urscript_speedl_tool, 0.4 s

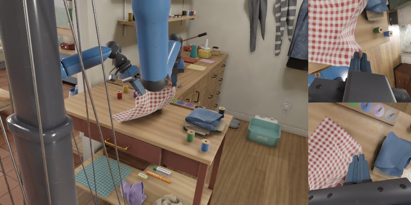R 128 398 1118, 12 97 23, 99 -13 2, 2. L -29 401 983, 59 80 -7, 52 -45 -73, 6. Base. Camera 1419, 3 42 91, 100 -7 0

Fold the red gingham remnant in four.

speedl(in_tool([-0.021, 0.014, 0.013, 0.01, -0.02, 0.02]), a=5) # right
rq_move(255) # right
speedl(in_tool([-0.009, 0.013, 0.023, 0.01, -0.04, -0.02]), a=5) # left
rq_move(254) # left
set_base([0.000, 0.000, 0.000])
